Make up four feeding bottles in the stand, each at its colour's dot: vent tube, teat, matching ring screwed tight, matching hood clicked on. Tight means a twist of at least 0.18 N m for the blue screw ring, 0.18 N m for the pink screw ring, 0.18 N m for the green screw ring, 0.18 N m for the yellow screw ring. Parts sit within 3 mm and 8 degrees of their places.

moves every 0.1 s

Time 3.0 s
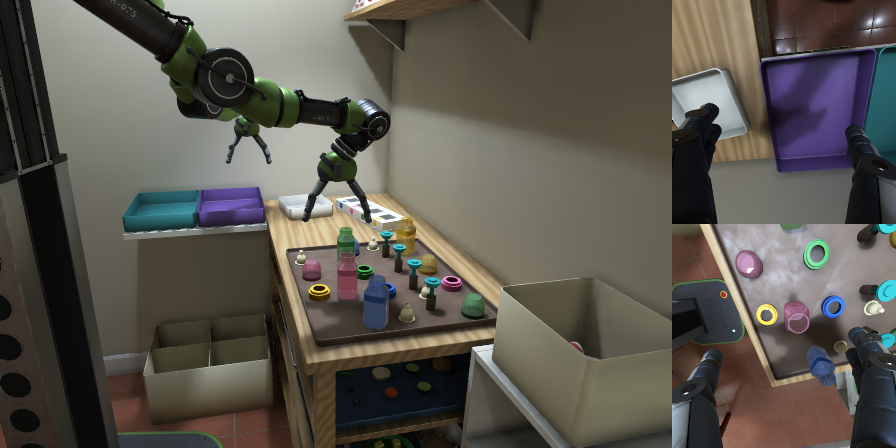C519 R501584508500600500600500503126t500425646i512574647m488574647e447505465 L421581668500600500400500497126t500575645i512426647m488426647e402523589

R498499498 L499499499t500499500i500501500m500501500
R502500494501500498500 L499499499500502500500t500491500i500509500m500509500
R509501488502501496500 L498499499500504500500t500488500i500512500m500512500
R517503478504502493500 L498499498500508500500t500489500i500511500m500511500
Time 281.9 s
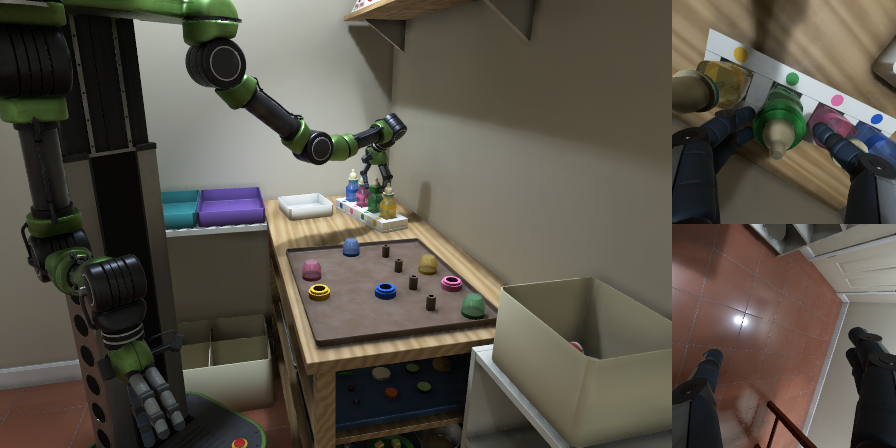C519 R433631388546573450550432447126t500425646i512574647m488574647e358592468 L538605663500600499427501568060t500539646i512462647m488462646e482557599

hold
Lt500495500i500505500m500505500
Lt500495500i500505500m500505500
Lt500494500i500501500m500505500
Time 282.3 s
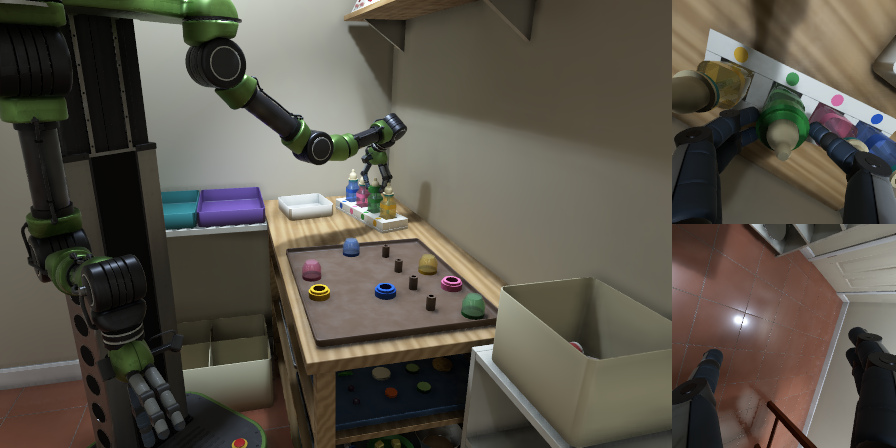C519 R433631388546573450550432447126t500425646i512574647m488574647e358592468 L538605663500600499427501568049t500533646i512467647m488468647e482557599

Lm500505500
Lt500498499i500502499m500501500
Lt500495498i500505499m500504499
Lt500492498i500508499m500506499
Lt500491498i500508499m500507499
Lt500491498
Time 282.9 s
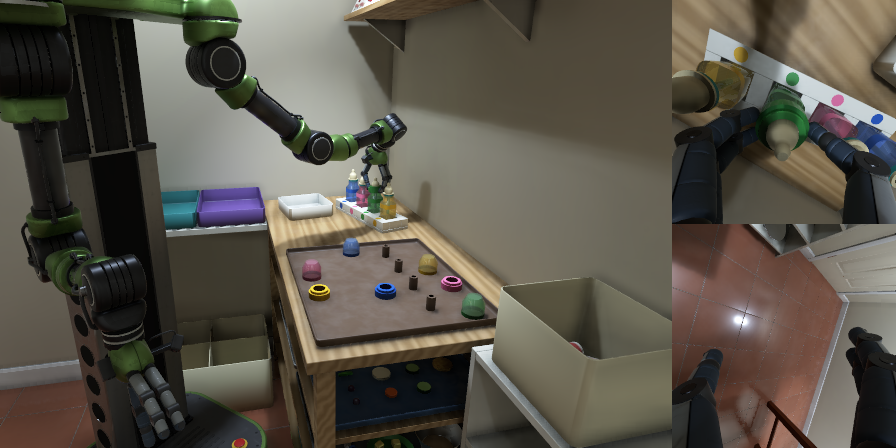C519 R433631388546573450550432447126t500425646i512574647m488574647e358592468 L538605663500600499427501568046t500531645i512467647m488469647e482557599

hold
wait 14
L499498500500503500500
L499498500500514500500
L499499499500526500500
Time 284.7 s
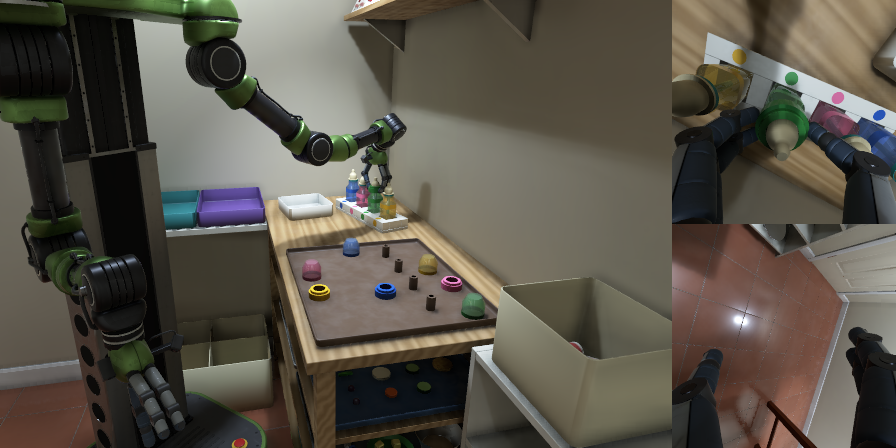C519 R433631388546573450550432447126t500425646i512574647m488574647e358592468 L538605663500600499430501572046t500531645i512467647m488468647e482558599

L498499499501535500500
L498499499501539500500
L498499500501540500500
L498499500500540500500
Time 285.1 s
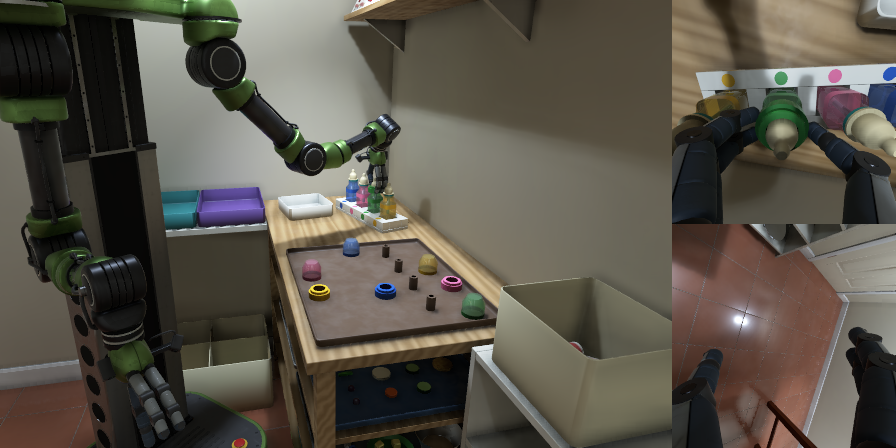C519 R433631388546573450550432446126t500425646i512574647m488574647e358592468 L538605663499600499466501594046t500531645i512467647m488468647e477565595

L499499500500540499500
L499499500500540499500
L498498500501537499500
L498498500501526500500
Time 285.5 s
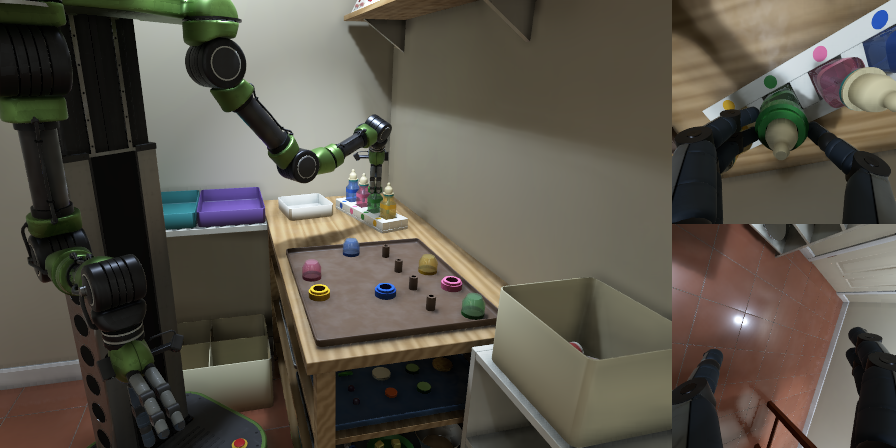C519 R433631388546573450550432447126t500425646i512574647m488574647e358592468 L538605663499600499515501599046t500531645i512467647m488468647e471570593

L498498500501514500500
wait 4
Lt500496499i500504499m500503499
Lt500501500i500499500m500499500
Lt500502500i500498500m500498500
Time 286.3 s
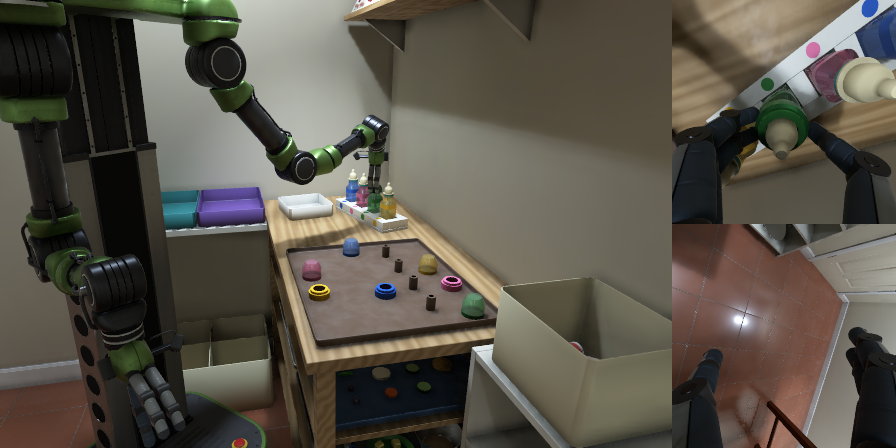C519 R433631388546573450550432447126t500425646i512574647m488574647e358592468 L538605663499600500523500597048t500532645i512466647m488467647e470571592

Lt500503500i500497500m500497500
Lt500504500i500496500m500496500
Lt500506500i500495500m500495500
Li500498500
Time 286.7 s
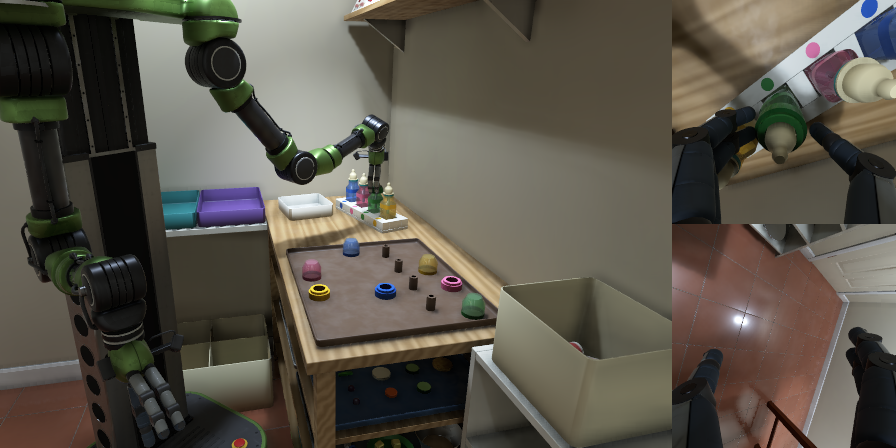C519 R433631388546573450550432447126t500425646i512574647m488574647e358592468 L538605663499600500523500597057t500537645i512462647m488463647e470571592

hold
Lm500499500
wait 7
L499499500500497500500
L499499500500486500500
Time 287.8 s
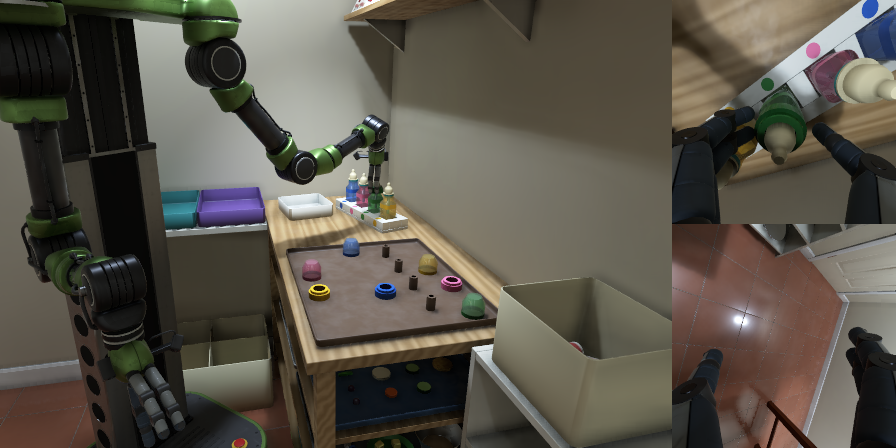C519 R433631388546573450550432447126t500425646i512574647m488574647e358592468 L538605663499600500521501598060t500539645i512462647m488462647e470571592

L499499499500474500500
L499499499500465500500
L498499500500461500500
L498499501500460500500
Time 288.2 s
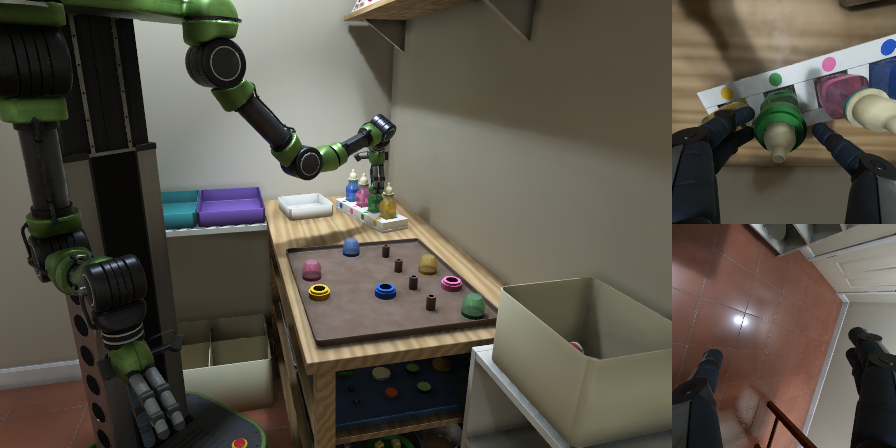C519 R433631388546573450550432447126t500425646i512574647m488574647e358592468 L538605663499600499482501598060t500539645i512462647m488462647e474568594

L498499500500460500500
L499498500500460500500
L499498500500460501500
L499498500500463501500
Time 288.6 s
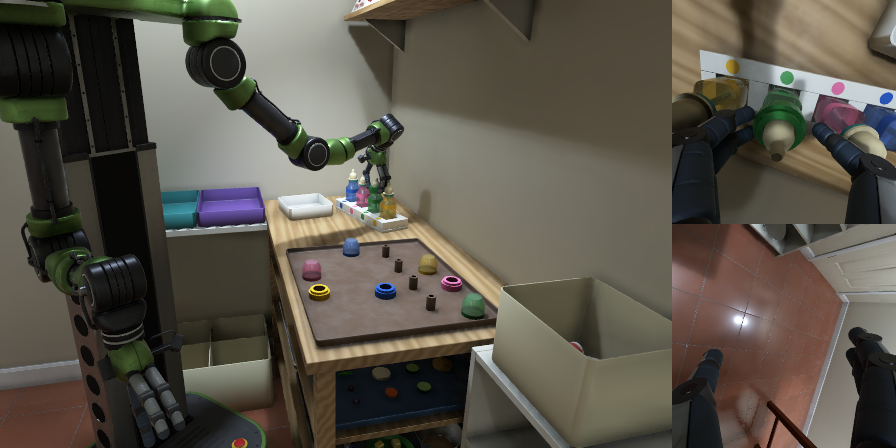C519 R433631388546573450550432447126t500425646i512574647m488574647e358592468 L538605663500600499440501580060t500539645i512462647m488462647e479561597

L498498499500474501500
hold
L498498500500495500500
hold
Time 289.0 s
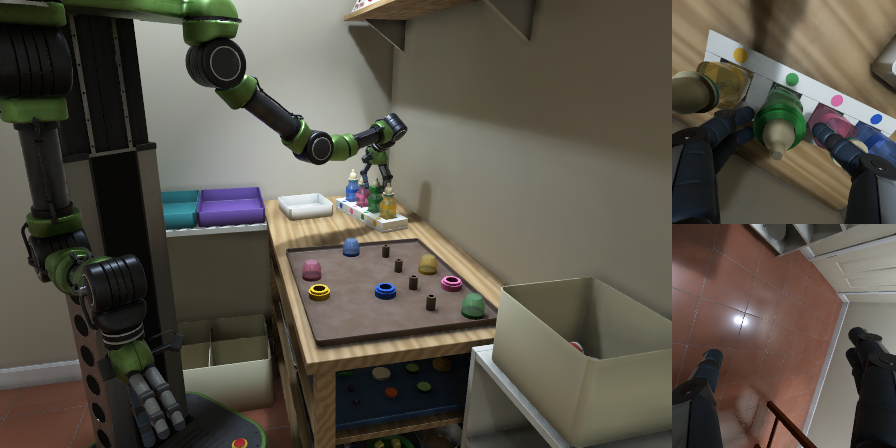C519 R433631388546573450550432447126t500425646i512574647m488574647e358592468 L538605663500600499427500568060t500539645i512462647m488462647e482557599

L499499500
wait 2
Lt500499501i500501500m500501500
Lt500495501i500505500m500505500
Lt500495500
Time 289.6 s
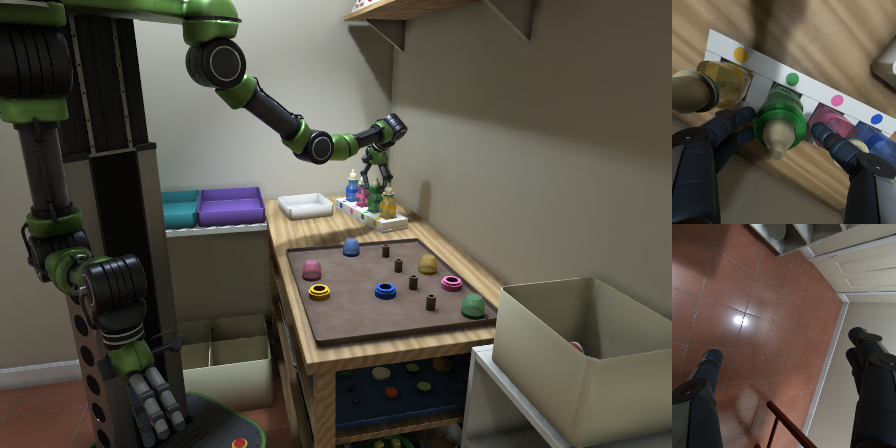C519 R433631388546573450550432447126t500425646i512574647m488574647e358592468 L538605663500600499427501568055t500536646i512464647m488464647e482557599

Lt500495500i500505500m500505500
Lt500495500i500505500m500505500
Lt500495500i500506500m500505500
Lt500499500i500501500m500505500
Lt500497499i500502499m500502499
Lt500494499i500505499m500504499
Lt500490497i500508498m500506498
hold
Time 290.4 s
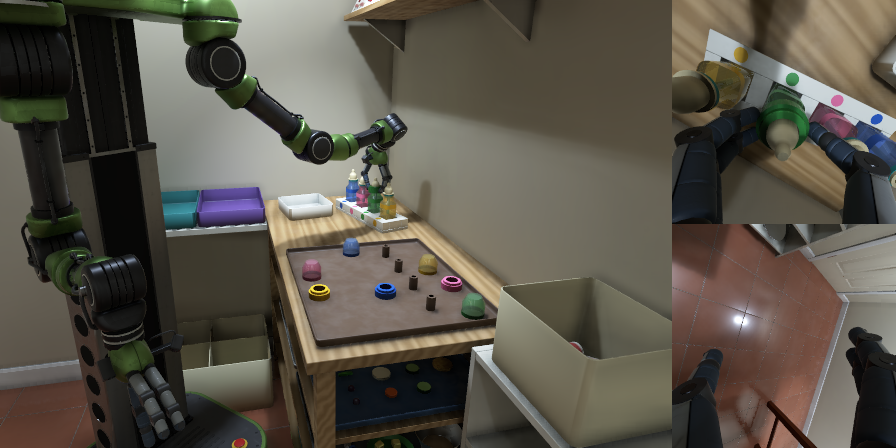C519 R433631388546573450550432447126t500425646i512574647m488574647e358592468 L538605663500600499427501568047t500532645i512467647m488469646e482557599

Lt500491498m500507499
hold
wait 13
L499499500500503500500
L499499499500514500500
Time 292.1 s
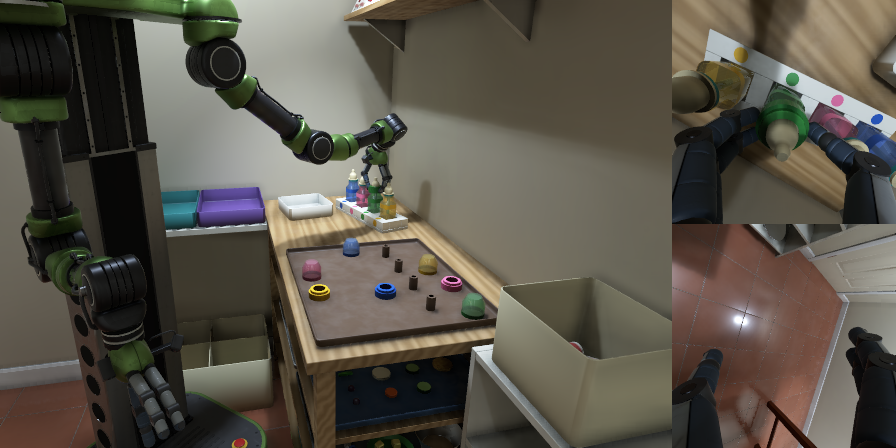C519 R433631388546573450550432447126t500425646i512574647m488574647e358592468 L538605663500600499427501569046t500531645i512467646m488469646e482557599

L498499499500526500500
L498499499501535500500
L498498500501539500500
L498499500501540500500
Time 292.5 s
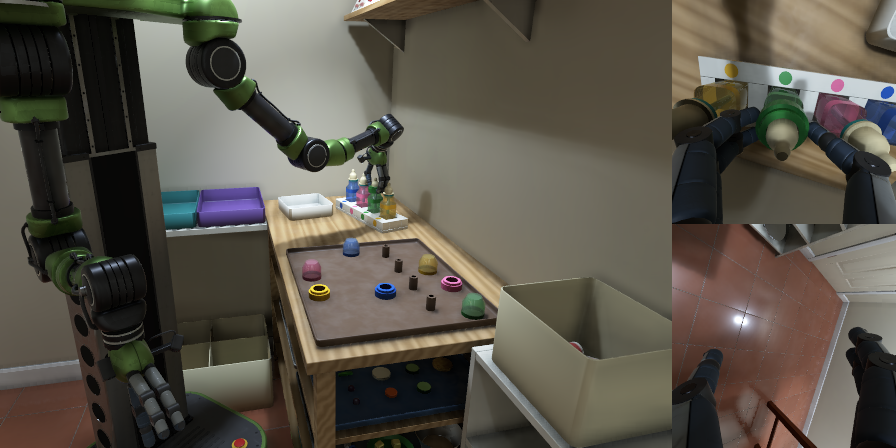C519 R433631388546573450550432447126t500425646i512574647m488574647e358592468 L538605663499600499455501589046t500531645i512467647m488469646e478563596

L498499500500540499500
L498499500500540499500
L498499499500540499500
L498499499501537500500
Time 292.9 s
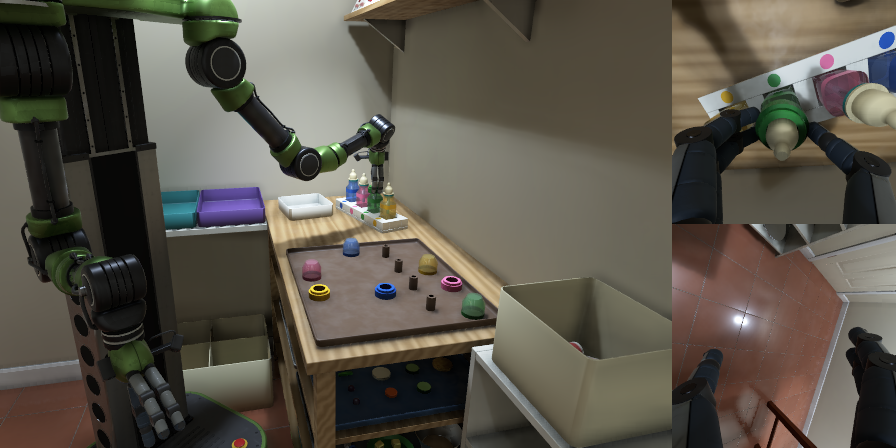C519 R433631388546573450550432447126t500425646i512574647m488574647e358592468 L538605663499600499494501600046t500531645i512467647m488469646e473569593

L498499500501526500500
hold
hold
hold
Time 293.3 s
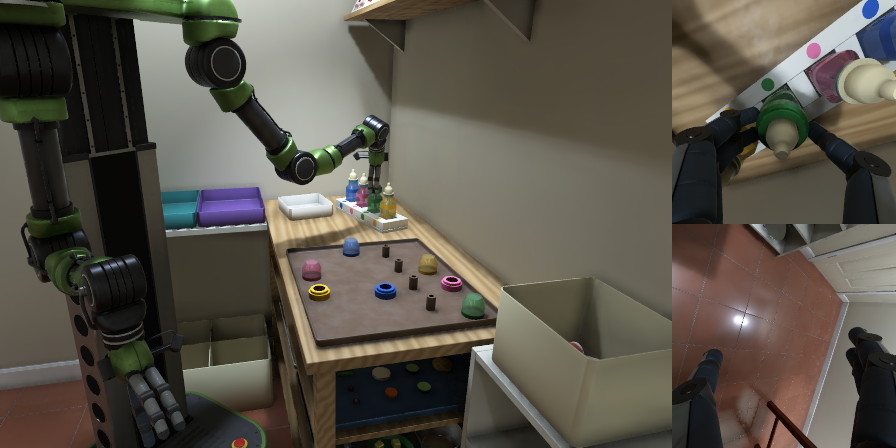C519 R433631388546573450550432446126t500425646i512574647m488574647e358592468 L538605663499600500522500598046t500531645i512467647m488469646e470571592

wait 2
Lt500496500i500504500m500503500
Lt500501500i500499500m500499500
Lt500502500i500498500m500498500
Lt500503500i500497500m500497500
Lt500504500i500496500m500496500
Lt500505500i500496500m500495500
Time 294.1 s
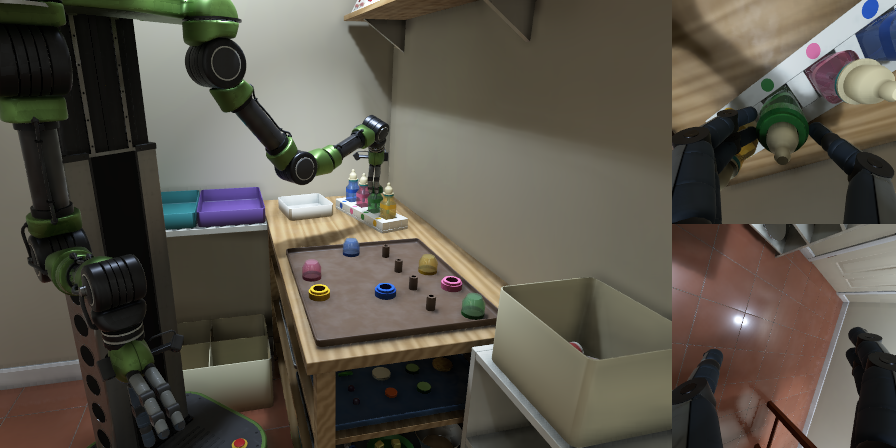C519 R433631388546573450550432447126t500425646i512574647m488574647e358592468 L538606663499600500522500598052t500534645i512464647m488466647e470571592

Lt500505500i500498500
Li500499500
hold
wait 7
L499499500500497500500
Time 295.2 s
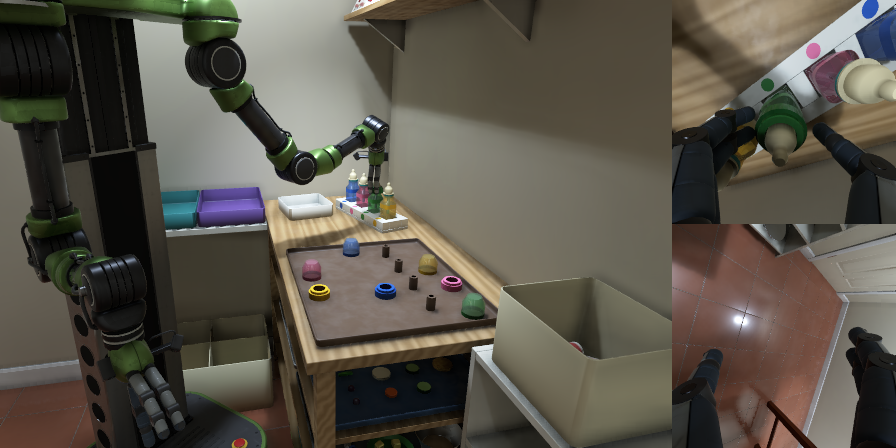C519 R433631388546573450550432447126t500425646i512574647m488574647e358592468 L538606663499600500522500598060t500539645i512462647m488462647e470571592

L499499500500486500500
L499499500500474500500
L499499499500465500500
L499499500500461500500
